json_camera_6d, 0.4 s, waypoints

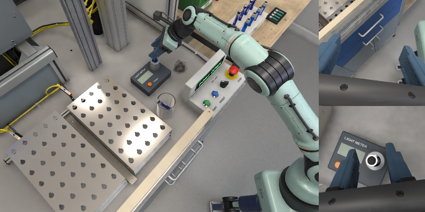R -20 -222 873, -60 28 75, 16 -88 45, 44. L 186 325 393, -12 -41 91, 96 18 21, 94. Camera 1675, 4 -45 -89
{"right": {"position": [-0.020, -0.222, 0.873], "rotation": [-0.786, -0.391, -0.480, 0.161, -0.878, 0.451], "gripper": 0.044}, "left": {"position": [0.186, 0.325, 0.393], "rotation": [0.250, -0.896, -0.368, 0.961, 0.183, 0.207], "gripper": 0.094}}

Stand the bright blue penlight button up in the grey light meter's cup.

{"right": {"position": [0.001, -0.235, 0.826], "rotation": [-0.785, -0.388, -0.483, 0.158, -0.879, 0.449], "gripper": 0.066}, "left": {"position": [0.186, 0.324, 0.392], "rotation": [0.250, -0.896, -0.368, 0.961, 0.183, 0.207], "gripper": 0.094}}
